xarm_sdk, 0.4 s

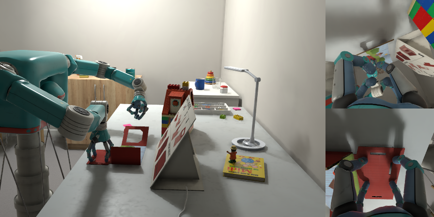R 333 -48 15, 0 0 -100, -72 69 0, 73, tips 0 -43 123, 45 0 123, 0 43 123, -45 0 123. L 465 254 111, 7 -74 -67, 92 30 -24, 5, tips 0 -1 123, 19 0 91, 0 -19 91, -19 0 91. Base. Camera 645 -1297 538, -4 97 -23, 100 4 2
right.set_servo_cartesian([333.5, -47.7, 15.3, 179.8, 0.1, -133.7])
right.set_gripper_position(492)
right.move_thumb(0.0, -43.0, 122.9)
right.move_index(45.1, 0.0, 123.2)
right.move_middle(0.0, 43.4, 123.3)
right.move_ring(-45.0, 0.0, 123.2)
left.set_servo_cartesian([464.9, 254.0, 110.8, -160.6, 44.9, 121.9])
left.set_gripper_position(34)
left.move_thumb(0.0, -0.6, 122.6)
left.move_index(19.3, 0.0, 91.3)
left.move_middle(0.0, -19.0, 91.2)
left.move_ring(-19.4, 0.0, 91.0)
base.move(0.0, 0.0, 0.0)

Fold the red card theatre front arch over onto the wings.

right.set_servo_cartesian([332.2, -51.0, 6.6, 180.1, 0.2, -133.9])
right.set_gripper_position(479)
right.move_thumb(0.0, -42.9, 122.9)
right.move_index(50.1, 0.0, 124.2)
right.move_middle(0.0, 41.4, 123.3)
right.move_ring(-39.9, 0.0, 123.2)
left.set_servo_cartesian([474.6, 255.5, 111.2, -169.7, 51.6, 104.7])
left.set_gripper_position(35)
left.move_index(19.4, 0.0, 91.2)
left.move_middle(0.0, -19.1, 91.1)
left.move_ring(-19.9, 0.0, 90.5)
base.move(-0.2, 0.0, 0.0)
